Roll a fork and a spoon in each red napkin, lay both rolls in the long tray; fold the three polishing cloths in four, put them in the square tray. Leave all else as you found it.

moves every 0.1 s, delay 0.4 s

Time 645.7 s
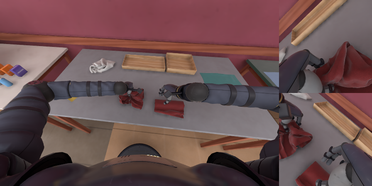C554 R533618325483599497480500598041t515519625i524575625m507575625r490540566l479539560e624559281 L480642353501600503483504401019t514476625i524443626m507441625r490457556l478458551e399576306 E500554

Lr500500502l500500502
Lt500501500
Ll500500501
hold
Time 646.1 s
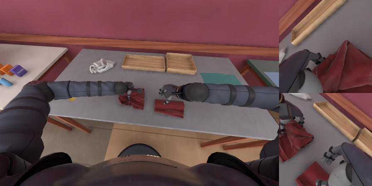C554 R533618325483599497480500598041t515519625i524575625m507575625r490540566l479539560e624559281 L480642353501600503483503401073t515498625i524410626m507409626r490460565l479461558e399576306 E500554

L500498500
L500493500
L500487500
L500481500
L499477499e496486502
L497477497e494484501
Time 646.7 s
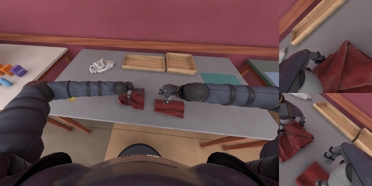C554 R533618325483599497480500598041t515519625i524575625m507575625r490540566l479539560e624559281 L480642353501600503483503401078t515500624i524406626m507406626r490460566l479461560e399576306 E500554

L495478495499502499500
L491482490498504497500
L487486486497505496500
L486487485497506496500
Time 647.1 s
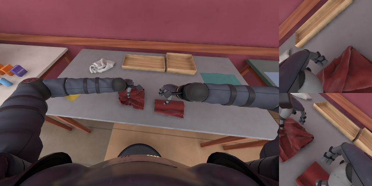C554 R533618325483599497480500598041t515519625i524575625m507575625r490540566l479539560e624559281 L480634353501600504483504401078t515500624i524406626m507406626r490460566l479461560e398571306 E500554

L486488486497506496500
L489491489498504496500
L494494493499502497500
L497497497499501499500
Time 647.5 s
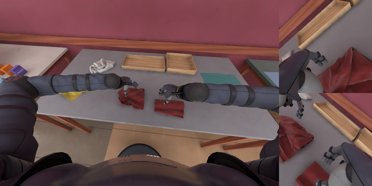C554 R533618325483599497480500598041t515519625i524575625m507575625r490540566l479539560e623559281 L477626348505600501478502402078t515500624i524406626m507406626r490460566l479461560e391566303 E500554

L499499499
L500500500
hold
hold
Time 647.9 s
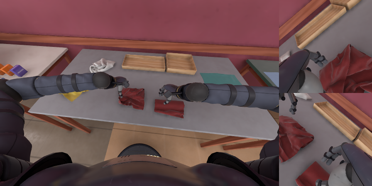C554 R533618325483599497480500598041t515519625i524575625m507575625r490540566l479539560e624559281 L472622343510599498472501404078t515500624i524406626m507406626r490460566l479461560e383564297 E500554

hold
R493502500500501500500t500496500i500504500m500504500 L498502498500502500500t500491500i500508500m500508500
R485505501e487503518 L495504495500503500500t500488500i500511500m500512500
R477507501500502499500e478505528 L492506493500504499500t500488500i500511500m500512500
R472508502500504498500 L491508492500505499500t500498500i499500500m500501500
R470508501500504498500i500501500 L491508492499505499500t500494500i499503500m499503499r500500498l500500498
